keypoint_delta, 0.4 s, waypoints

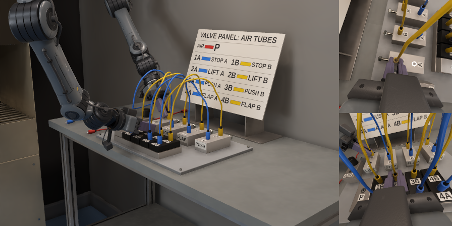R -71 400 1343, 72 36 60, 64 0 -77, 13. L -15 407 1547, 38 80 -46, -77 0 -64, 13. Base. Camera 472, 0 25 97, 100 1 0

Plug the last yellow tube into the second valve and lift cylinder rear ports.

R500500500490500511509500488 L501499499486502493510502512 B500500500
